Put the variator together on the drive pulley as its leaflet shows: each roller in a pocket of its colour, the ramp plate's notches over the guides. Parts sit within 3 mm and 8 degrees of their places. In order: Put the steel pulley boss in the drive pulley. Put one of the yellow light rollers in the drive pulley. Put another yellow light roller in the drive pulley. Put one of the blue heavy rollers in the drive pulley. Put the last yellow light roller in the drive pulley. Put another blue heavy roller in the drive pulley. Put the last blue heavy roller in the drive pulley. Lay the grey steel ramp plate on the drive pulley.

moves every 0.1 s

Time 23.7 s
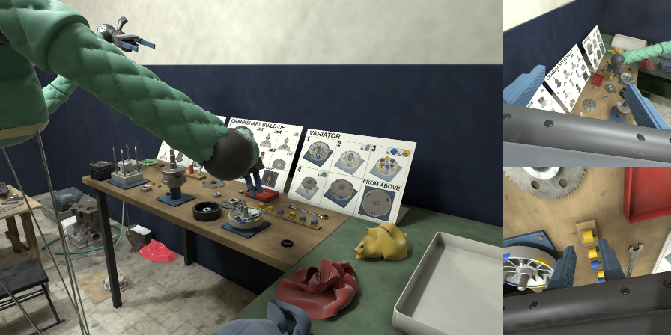C518 R504620542526594479563500578032e484549428 L382486652590530467462513408110e257555616

R504514497500506500500
R505516497500506500500
R505514496
R504512496
R503510496
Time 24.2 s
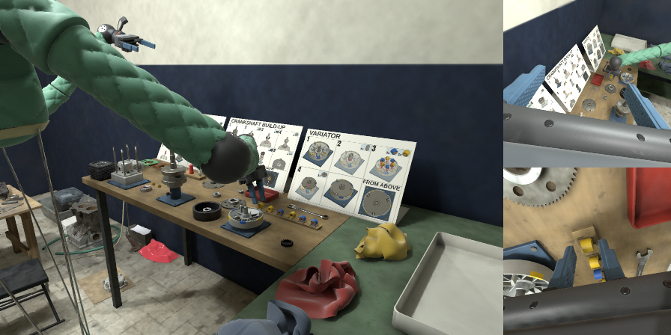C518 R506628541524594477568500573032e482552429 L382486652590530467462513408110e257555616

R501506497
R500502498
hold
R500499499501500499475
hold
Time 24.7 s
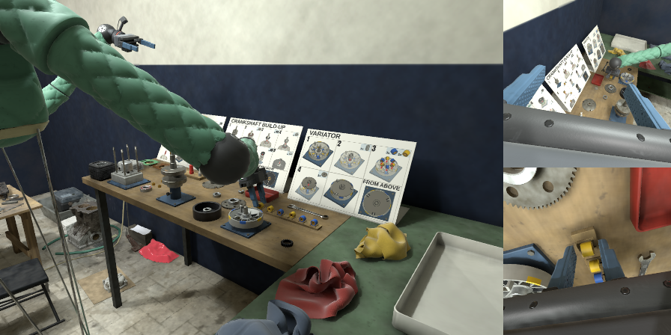C518 R507630541525594478568500573032e482552428 L382486652590530467462513408110e257555616

R500499499500500500500
hold
hold
hold
R499496498
R497486496500496502500
